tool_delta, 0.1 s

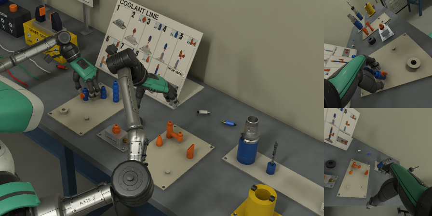R 1 972 1247, 0 100 0, 86 0 50, 96, tips 15 -12 123, 21 106 124, 4 106 125, -13 107 122, -28 104 102. L -249 1215 1624, 0 100 0, -85 0 53, 35, tips 15 -24 123, 23 -73 125, 6 -74 125, -10 -41 66, -21 -40 59. Camera 1249, 2 62 79, 100 -3 0

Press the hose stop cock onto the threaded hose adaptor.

R500500500 L500500500500500500505t500504500i500499500m500500500r500501500l500501500
